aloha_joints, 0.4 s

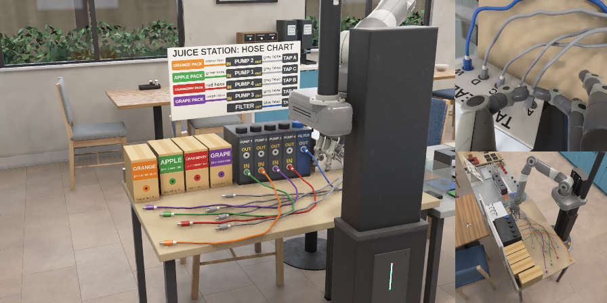R joints 53 67 37 110 -122 42 -60, 562 -226 900, 23 -21 -95, -39 88 -29, 6, tips 0 -16 158, 30 94 176, 0 14 161, -30 94 176. Torso joints 979. Base. Camera -1181 764 1508, 92 -28 -29, -30 -96 -2
[0.931, 1.177, 0.641, 1.923, -2.124, 0.734, -1.046, 0.04, 0.000, -0.016, 0.158, 0.030, 0.094, 0.176, 0.000, 0.014, 0.161, -0.030, 0.094, 0.176, 0.979, 0.000, 0.000, 0.000]

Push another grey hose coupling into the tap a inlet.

[0.880, 1.274, 0.613, 1.858, -2.213, 0.743, -0.972, 0.00, 0.000, 0.001, 0.147, 0.030, 0.094, 0.176, 0.000, -0.014, 0.142, -0.030, 0.095, 0.176, 0.979, 0.000, 0.000, 0.000]
